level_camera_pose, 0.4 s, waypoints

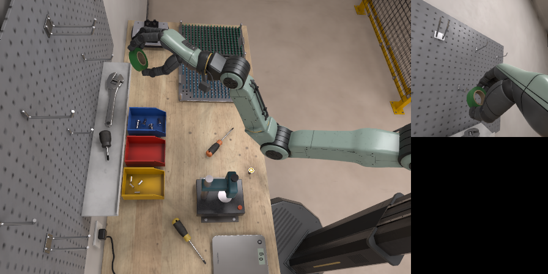R -114 666 575, -84 55 -2, -45 -66 60, 54, tips 20 22 149, 28 95 150, 4 94 150, -16 88 145. Camera 1293, 8 89 46, 100 -10 0
R471667394416555498455434560054t500500500i500500500m500500500r500500500

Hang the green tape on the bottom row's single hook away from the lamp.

R459662393410544497474453584038t501518497i499487498m500494499
